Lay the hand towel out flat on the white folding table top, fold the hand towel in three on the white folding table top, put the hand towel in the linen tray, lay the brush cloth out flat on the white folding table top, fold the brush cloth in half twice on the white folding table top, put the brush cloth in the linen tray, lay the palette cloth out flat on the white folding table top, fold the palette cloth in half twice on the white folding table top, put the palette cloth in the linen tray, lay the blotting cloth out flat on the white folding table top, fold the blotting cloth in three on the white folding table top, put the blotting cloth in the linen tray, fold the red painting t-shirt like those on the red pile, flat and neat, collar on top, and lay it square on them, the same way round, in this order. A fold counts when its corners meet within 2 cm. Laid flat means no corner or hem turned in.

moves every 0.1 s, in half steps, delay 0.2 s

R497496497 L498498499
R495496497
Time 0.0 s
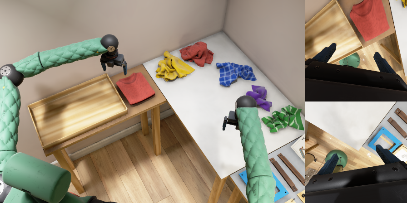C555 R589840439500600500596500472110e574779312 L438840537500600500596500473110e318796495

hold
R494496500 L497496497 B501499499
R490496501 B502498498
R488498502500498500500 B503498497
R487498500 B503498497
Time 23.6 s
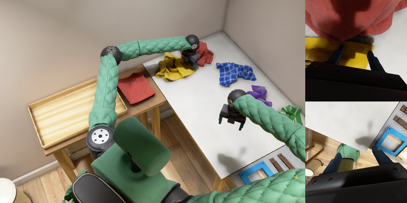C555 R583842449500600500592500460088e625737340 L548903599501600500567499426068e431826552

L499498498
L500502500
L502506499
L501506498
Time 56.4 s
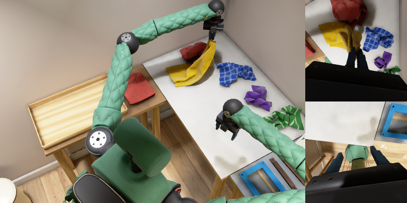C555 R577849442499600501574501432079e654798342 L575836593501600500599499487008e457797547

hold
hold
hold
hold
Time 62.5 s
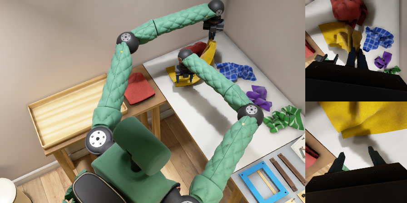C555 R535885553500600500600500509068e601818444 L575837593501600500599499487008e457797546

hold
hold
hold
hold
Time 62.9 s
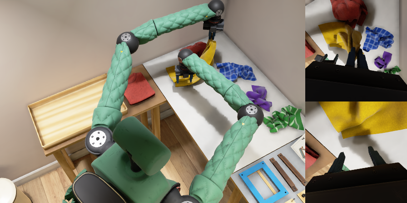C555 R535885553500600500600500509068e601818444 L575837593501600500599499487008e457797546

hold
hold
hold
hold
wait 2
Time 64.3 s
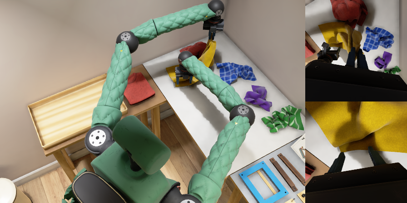C555 R536900562499600499600501509068e594827449 L575837593501600500599499487008e456796547

hold
R499496496
hold
hold
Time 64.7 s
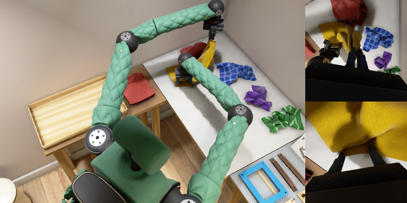C555 R536903563500600500600500510068e592829450 L575836593501600500599499487008e456796547

hold
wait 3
R501498498
R499502498
R499508498
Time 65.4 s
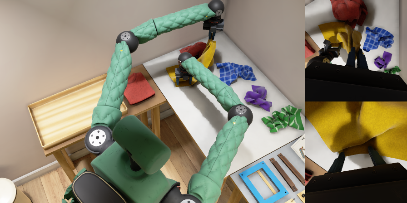C555 R536903564500600500600500510068e592828450 L575837593501600500599499487008e456796547

R499510496
R501508496
R499506498
R499508498
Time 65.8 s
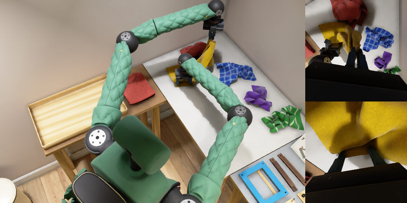C555 R536906564500600500600500510068e591830450 L575837593501600500599499487008e456796547

R501496496
hold
hold
R499498498
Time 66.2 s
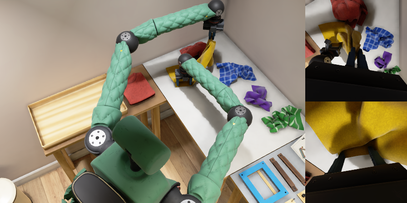C555 R536905564500600500600500510068e591830450 L575837593501600500599499487008e457796547

hold
hold
L499496496
hold
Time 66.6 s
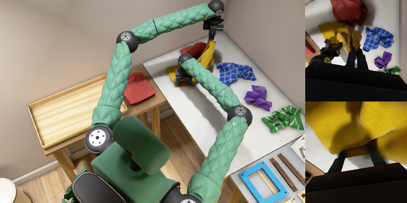C555 R536906564500600500600500510068e591830450 L575837593501600500599499487008e456796547

hold
hold
hold
hold
hold
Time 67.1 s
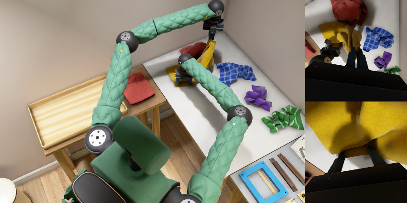C555 R536906564500600500600500510068e591830450 L575837593501600500599499487008e456796547

hold
R499500498
hold
R499502498
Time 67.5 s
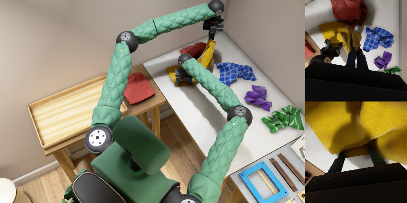C555 R536906564500600500600500510068e591830450 L575837593501600500599499487008e456796547

R499502498500500500490
R501502498500500500490
R503502497500500500490
R506502498500500500493
R508502498500500500490
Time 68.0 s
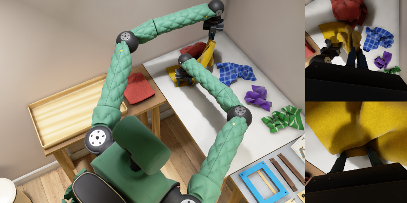C555 R537906564500600500600500510059e591831451 L575837593501600500599499487008e456796547

R508502498500500500490
R508502498500500500490
R508502498500500500490
R507502496500500500490
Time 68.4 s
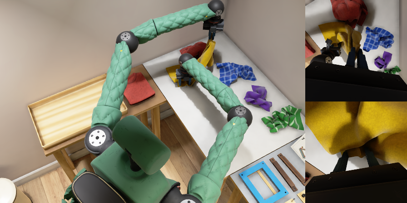C555 R538906564499600500600501510041e592831450 L575837593501600500599499487008e456796547

R507504496
R506502498500500500492
R508502498
R508504498500500500490
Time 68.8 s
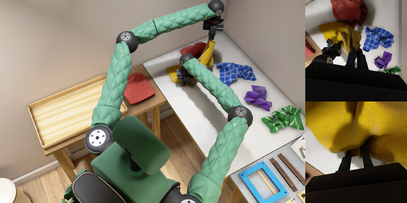C555 R539906564499600500600501510024e592831450 L575837593501600500599499487008e456796547

R508502498502502499490
R507504496500502500492
R508504498499500498500
R508502498499500498494
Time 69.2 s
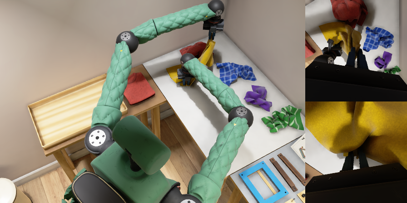C555 R540906564499600500600501509013e593831450 L575837593501600500599499487008e456796547

R508502498500500500494
R508504498500500500494
R505504496500500500494
R503502495500500500495
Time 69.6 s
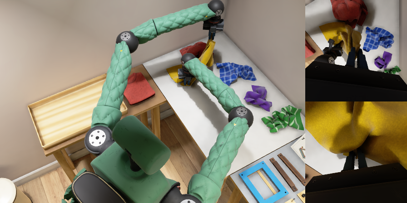C555 R541906564500600500600500510010e593831450 L575837593501600500599499487008e456796547

R503504497500500500495
R503504497500500500495
hold
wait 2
R504484493 L501494496
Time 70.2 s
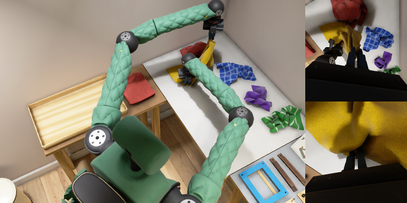C555 R541906564499600500599501510010e593831449 L575837593501600500599499487008e456796547

R505464488 L503490495
R506450484 L502488493
R506446479500496500500 L501486489
R509442468500484500500e516478491 L495484485500496500500
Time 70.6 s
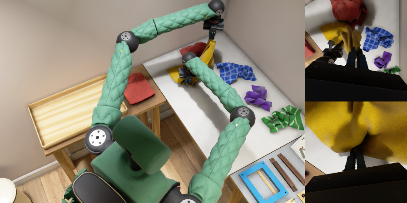C555 R542902563500600500600500510007e594830449 L575836593501600500599499487008e457796547

R514442456500472500500 L492484481500492500500e510506499
R518438449500466500500 L490484480500492500500
R520436442500466500500 L492480480500492500500
R521444437500466500500 L489486478500492500500
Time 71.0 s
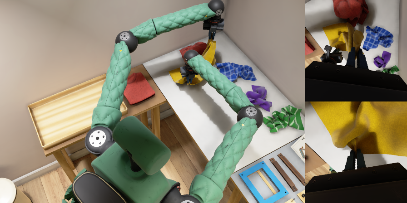C555 R544890556500600500597500524007e601822444 L574834591501600500600499491008e455795546

R523440439500464500500 L489482478500492500500
R523438439498464501500 L487480479500490500500
R522438441498464501500 L489482478500490500500
R521438439500464500500 L489482478500492500500
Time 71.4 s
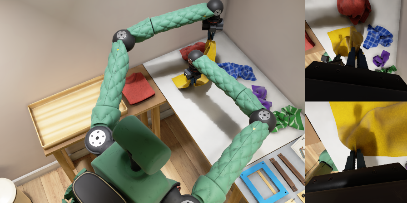C555 R549878544500600501588500548007e612816435 L572831587501600500600499497008e452793547

R521440437500466500500e531478465 L486484475500492500500
R520440435498466501500 L483484470500490500500
R518444434498464501500 L479486465498490501500
R517448430500466500500 L477488459498490501500
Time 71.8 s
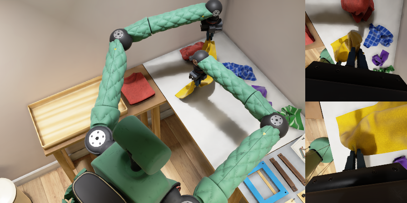C555 R553866531500600501573500568007e621809426 L569828582501600500600499504008e448792547

R517448426500466500500 L471490452500490500500
R515448425500468500500e530484455 L467490447500490500500
R512450423498468499500 L467490447500488500500e477498501
R512448423498466501500 L467490447498488501500
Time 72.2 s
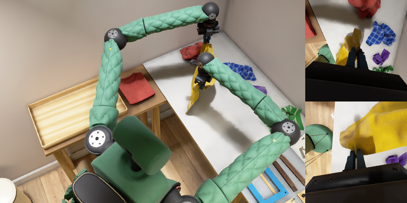C555 R556855517500600501554499584007e629805415 L564826574501600500599499511008e441791548

R514448423498466501500 L467490445498488501500
R517450424500466500500 L469492445498490501500
R515454426500468500500e527490450 L469490447501490502500
R513452425498468501500 L467490447501488502500
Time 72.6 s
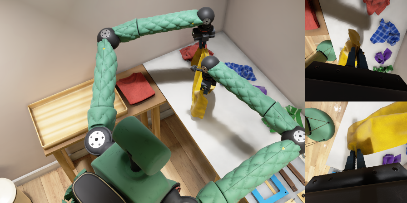C555 R559845501500600500532500595007e636800403 L557825563501600500598499519008e433790548

R512450423498466501500 L467490445500488500500
R511454426500466500500 L465490448498490501500
R511454426500468500500 L465490446498490501500
R506458429498468501500 L462492444500488500500e477498499
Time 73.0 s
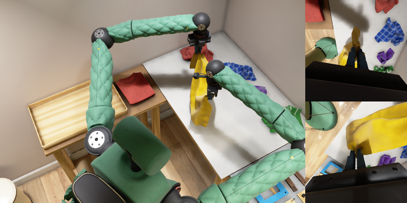C555 R562836488500600500511500599007e642797391 L551824553501600501596499526008e425789548

R503462432498468501500 L459492446500488500500
R497468436500468500500 L453492447498488501500
R492474440500470500500 L447494447498488501500
R490478445498472501500e507500475 L444494446500488500500
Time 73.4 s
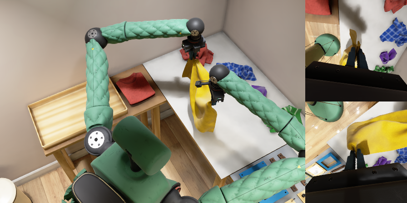C555 R563827471500600501484499599007e646795380 L541822541501600501594499535008e418789547

R487482443498472501500 L442496446500488500500e458502492
R487484443500470500500 L440498447498490501500
R488486447500472500500 L445494450498490501500
R492490467498484501500 L465496467
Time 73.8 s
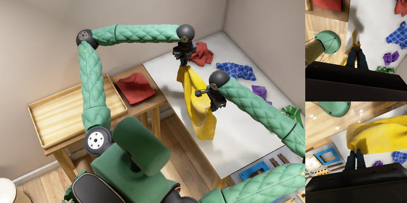C555 R560823459500600500464500593007e648794373 L529822530501600501590499543008e407789545

R498496486498494501500
hold
hold
hold
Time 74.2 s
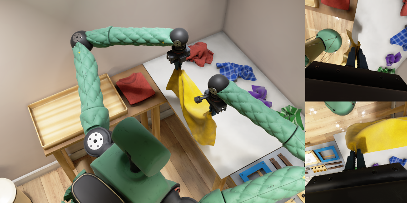C555 R559822454500600500454500589007e649795370 L523822525501600500589499546008e400790544

hold
R496496495 L498494494
R496496495 L498496494
hold
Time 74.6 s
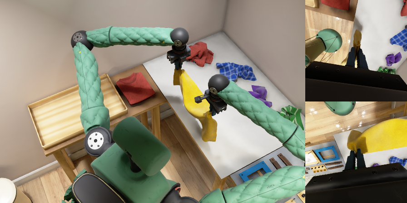C555 R559822454500600500454500589007e649795370 L523822525501600500589499546008e400790544

hold
hold
hold
hold
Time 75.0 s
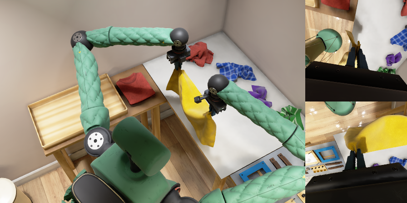C555 R559822454500600500454500589007e649794370 L523822525501600500589499546008e400790544

hold
hold
hold
hold
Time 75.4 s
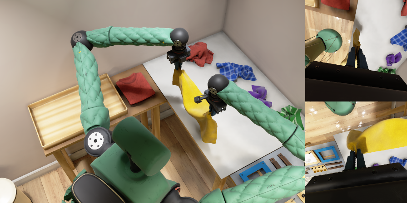C555 R559822454500600500454500589007e649794370 L523822525501600500589499546008e400790544

hold
hold
hold
hold
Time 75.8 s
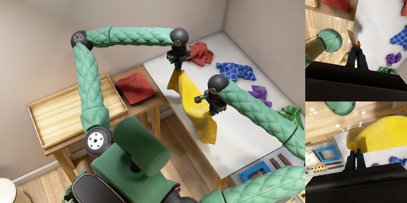C555 R559822454500600500454500589007e649794370 L523822525501600500589499546008e400790544

hold
hold
hold
hold
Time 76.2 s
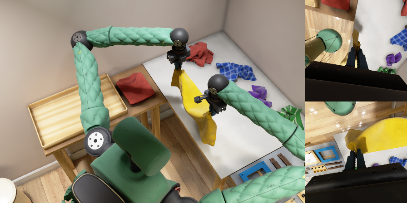C555 R559822454500600500454500589007e649794370 L523822525501600500589499546008e400790544

hold
hold
hold
hold
